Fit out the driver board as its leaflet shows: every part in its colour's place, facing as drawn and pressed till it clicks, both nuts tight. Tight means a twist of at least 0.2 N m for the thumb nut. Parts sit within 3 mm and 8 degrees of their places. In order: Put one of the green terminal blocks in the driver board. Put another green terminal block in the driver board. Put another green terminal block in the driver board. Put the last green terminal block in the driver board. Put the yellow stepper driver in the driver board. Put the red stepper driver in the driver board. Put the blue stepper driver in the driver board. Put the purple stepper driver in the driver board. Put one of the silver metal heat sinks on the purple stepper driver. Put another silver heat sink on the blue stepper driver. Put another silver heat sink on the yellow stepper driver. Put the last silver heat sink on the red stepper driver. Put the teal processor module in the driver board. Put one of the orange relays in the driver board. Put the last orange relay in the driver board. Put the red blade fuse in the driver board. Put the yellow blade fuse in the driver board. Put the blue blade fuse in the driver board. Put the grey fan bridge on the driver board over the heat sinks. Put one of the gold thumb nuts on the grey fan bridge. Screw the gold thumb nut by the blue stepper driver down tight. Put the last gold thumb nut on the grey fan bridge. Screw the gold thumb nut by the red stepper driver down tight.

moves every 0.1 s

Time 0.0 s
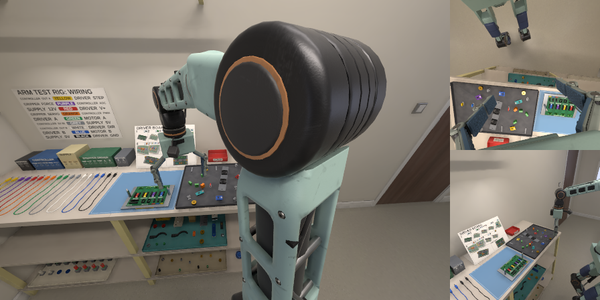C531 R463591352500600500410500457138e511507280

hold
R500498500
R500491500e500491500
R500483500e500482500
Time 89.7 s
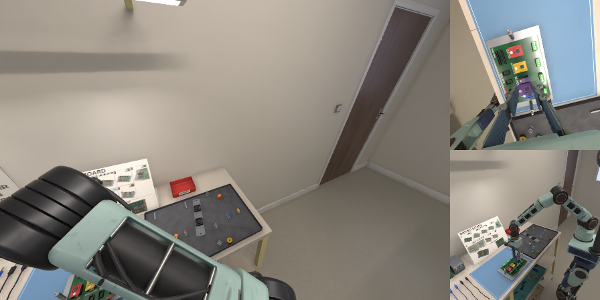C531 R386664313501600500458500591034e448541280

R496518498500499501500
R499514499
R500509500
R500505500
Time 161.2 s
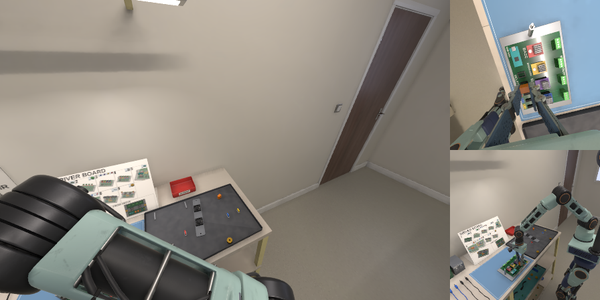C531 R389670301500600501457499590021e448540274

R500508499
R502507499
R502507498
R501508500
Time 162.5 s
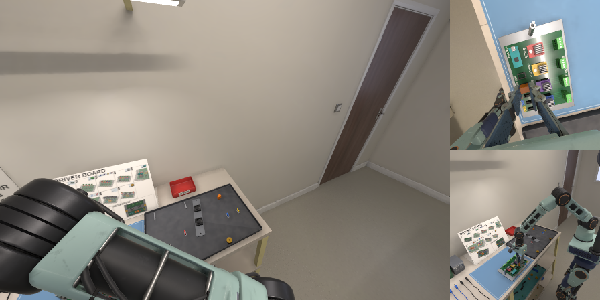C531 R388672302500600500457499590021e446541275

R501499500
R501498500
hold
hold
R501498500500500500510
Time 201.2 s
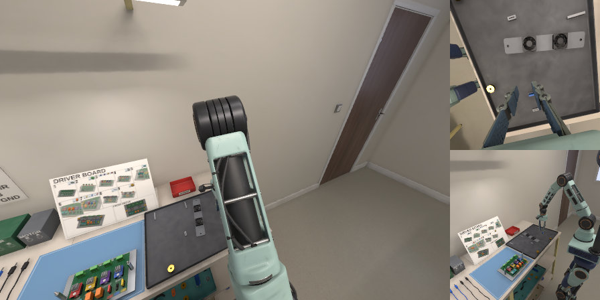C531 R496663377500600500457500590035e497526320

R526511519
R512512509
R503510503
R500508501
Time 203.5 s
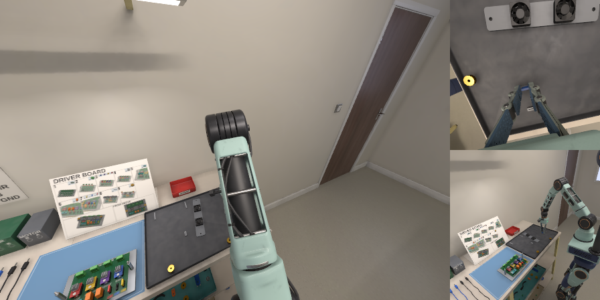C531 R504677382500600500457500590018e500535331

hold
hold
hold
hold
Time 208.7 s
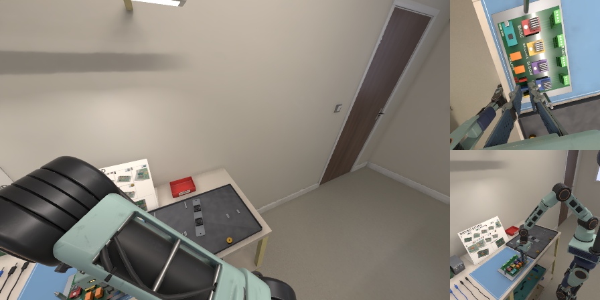C531 R400672307500600501457499590018e451537280

R499509502
R500511501
R500511501
hold
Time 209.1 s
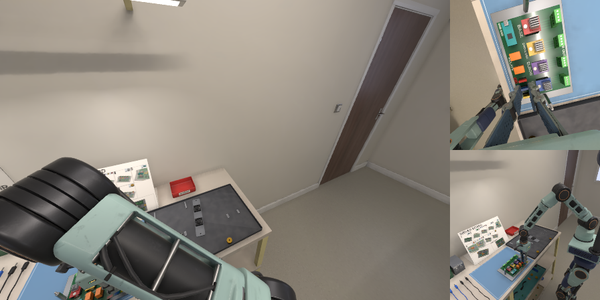C531 R399673307500600501457499590018e450537280

hold
R500504500
R501499500
R501497500
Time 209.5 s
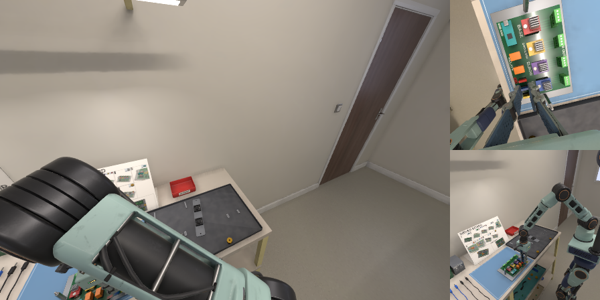C531 R400673306500600501457499590017e451537279

hold
hold
R500498500500500500510
R501498500500500500508
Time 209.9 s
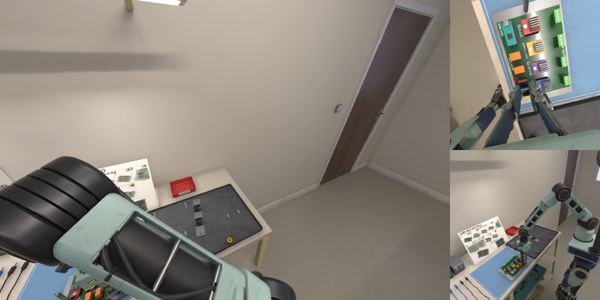C531 R400673306500600501457499590024e451537279

hold
R500500500
hold
hold
hold
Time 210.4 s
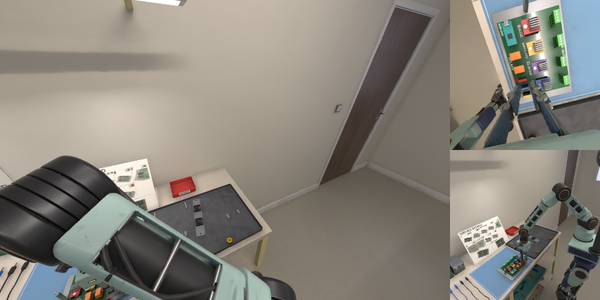C531 R400673307500600501457499590026e452536279

R500487501
R502473502500500500503
R510467510500501500503
R520470519500502500506
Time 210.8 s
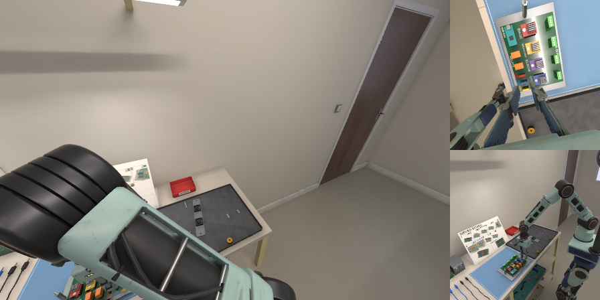C531 R402663308500600501457499590029e457531279

R529483530500502500500
R536495537500503500504
R538503539499503499500
R538504540499503499503
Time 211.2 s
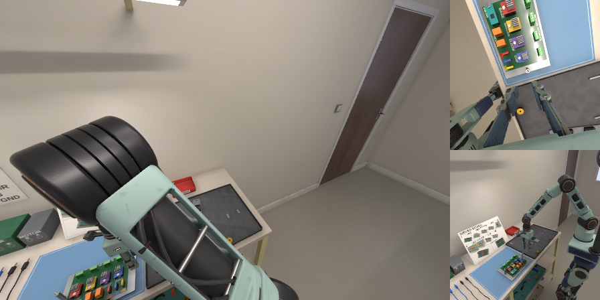C531 R416659323500600501461499592036e465526285

R538504539500503500500
R538503539500503500504
R539503540500503499500e514499524
R538504539500503499504
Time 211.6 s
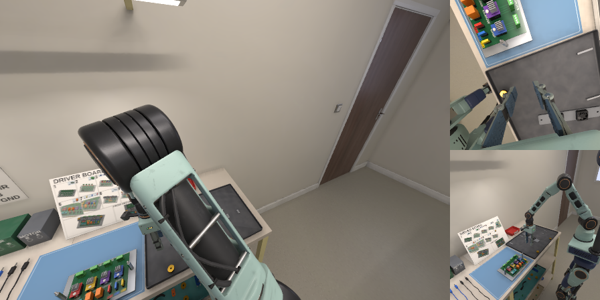C531 R433661340500600500465500594044e471525295

R538504539500503500500
R538504539500503500503
R538503539501503500500
R538504539501503499504
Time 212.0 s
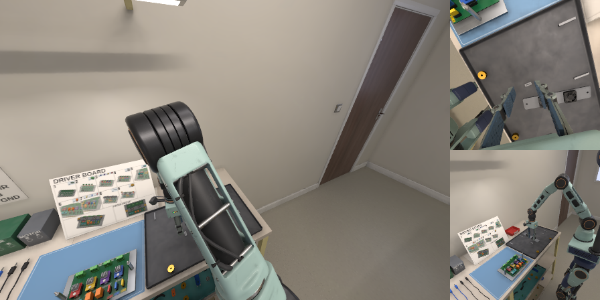C531 R450662357500600500469500595051e477526306

R538505539500503499500
R536508537500503500500
R525514526
R512518512
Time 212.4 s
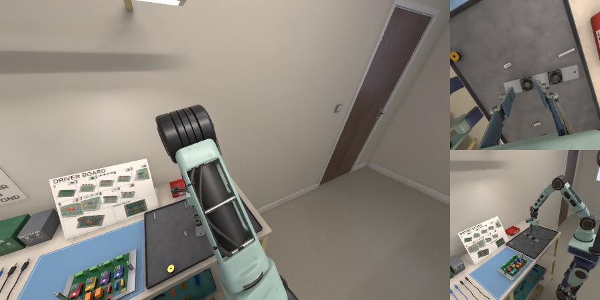C531 R464666372500600499473500596055e481530316

R504514504
R501506501
R500501500
hold
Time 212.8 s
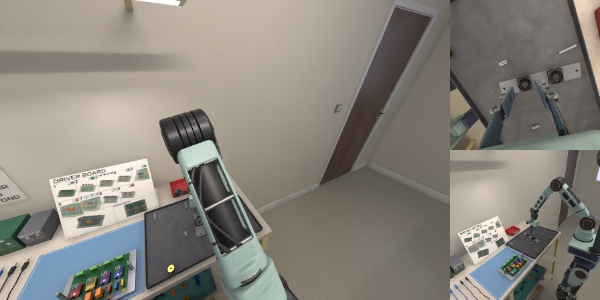C531 R466670373500600500473500596055e481532319

hold
hold
R500509500500501500500
R499518500
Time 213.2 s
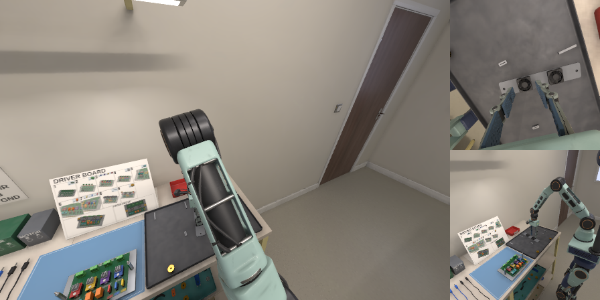C531 R466671373500600500473500596055e480533319

R499519500500501500500
R499515500
R500508500
R500503500
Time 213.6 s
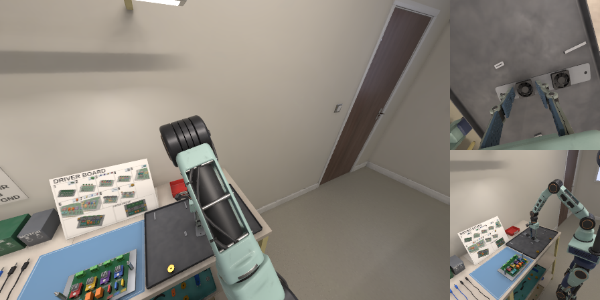C531 R465678373500600500474500597055e478537322

hold
R500500500
R500500500500500500460
R500500500500500500460
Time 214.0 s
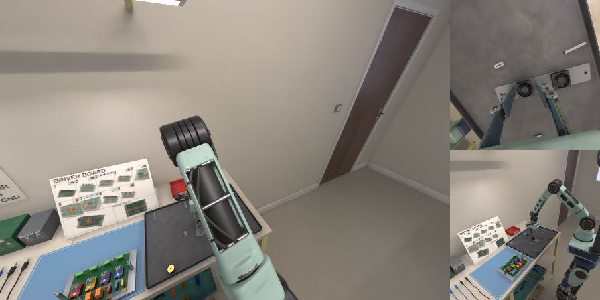C531 R465678373500600500474500597051e479537322

R500500500500500500460
R500500500500500500460
R500500500500500500490
R500500500500500500490
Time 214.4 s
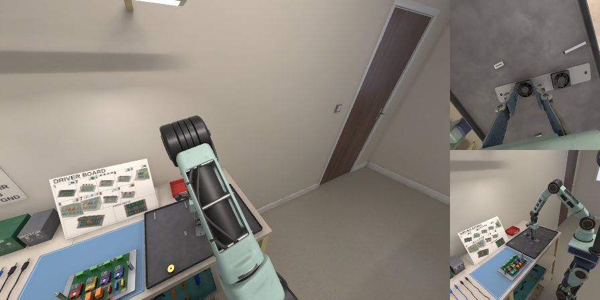C531 R465678373500600500474500597039e478537322

R500500500500500500490
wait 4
R500487500
R500473499
R498462498
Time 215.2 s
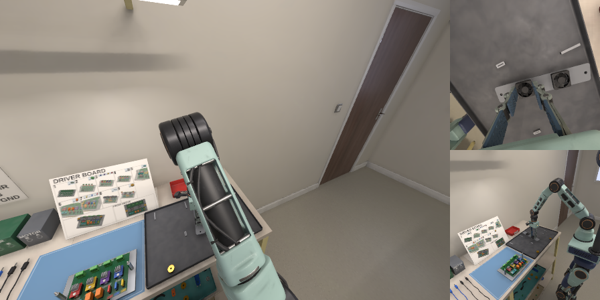C531 R465672373500600500474500597039e480534319

R494460495500499499500
R489468491499494499500
R484479487499488500500
R479489484500484500500
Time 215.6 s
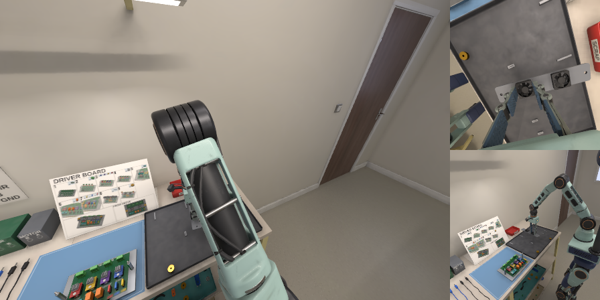C531 R461659369500600500465500594039e482526311

R475494481500482500500
R473496479500481500500
R472497479500481500500
R473498479500482500500
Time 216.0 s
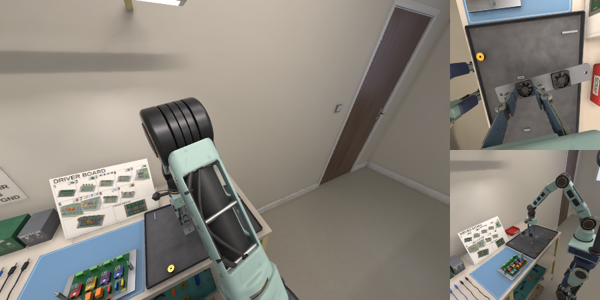C531 R450657361501600500441500580039e480524306

R473499478500482500500
R473498479500481500500
R472498479500481501500
R472498479499482501500
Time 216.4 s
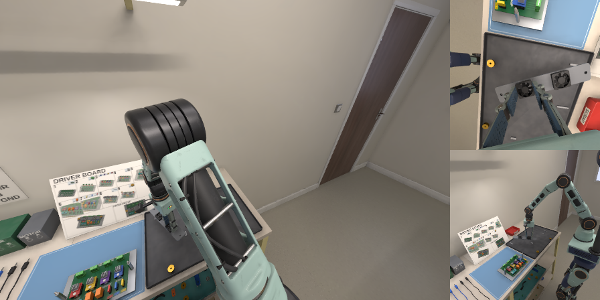C531 R438656351500600500420500561039e477524302

R472498478500482500500
R472498478500482500500
R473498478500482500500
R473498479500482501500
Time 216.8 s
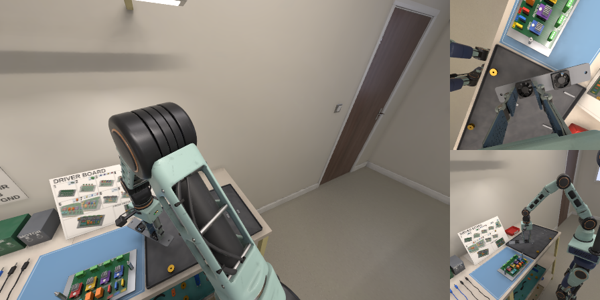C531 R425655342501600500407500536039e473525299

R473498479500482501500
R472498478500481500500
R472498479500481500500e492505499
R472498478500482500500
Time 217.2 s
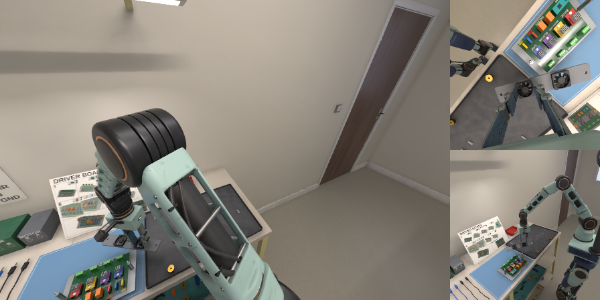C531 R413654333501600501400501509039e470526298

R473498479500482501500
R473498479500481501500
R473498478499481500500
R473498479500482500500
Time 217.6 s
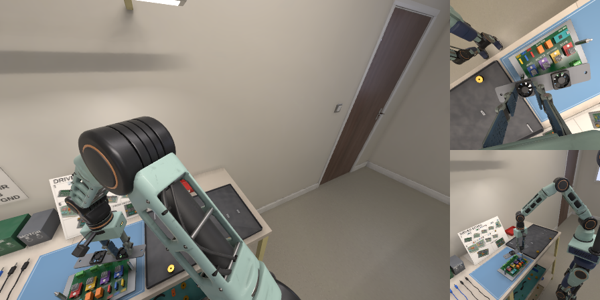C531 R401653323501600500402501480039e465529296

R473500479500483501500
R479505484500485501500
R484509488500488500500
R491511493500494500500
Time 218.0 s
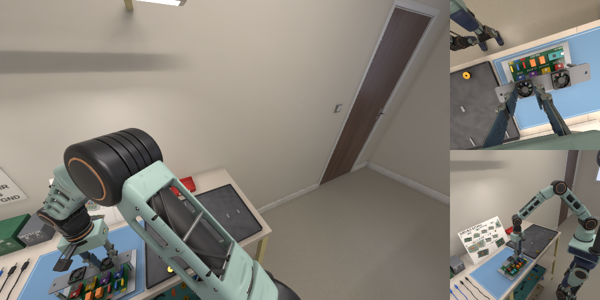C531 R392655316501600501409501459039e460534295

R496511496
R498509499
R499507500
R500504500
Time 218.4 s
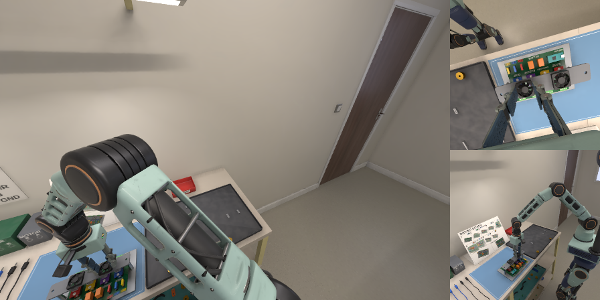C531 R390660315500600501410501457039e457536296

R500502500
hold
hold
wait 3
R501502499
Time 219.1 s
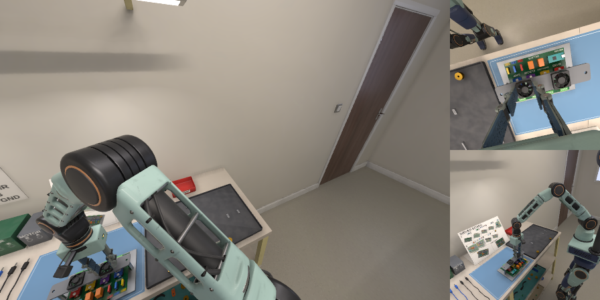C531 R390660315500600501410500457039e457536296

R501504499
R500506499
R500506500
R500506500
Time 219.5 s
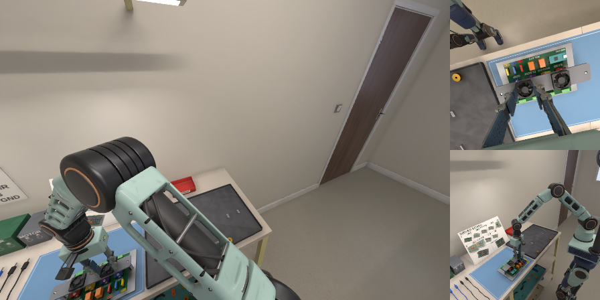C531 R391663315500600501409501457039e456537296

R500506500
R500506500
R500505500
R500503500
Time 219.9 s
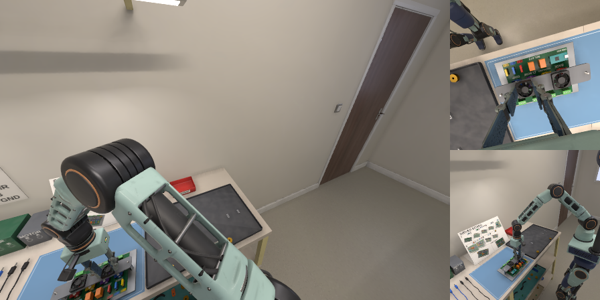C531 R390665315500600500410500457039e455538296

hold
hold
R500501500
R500500500500500499512
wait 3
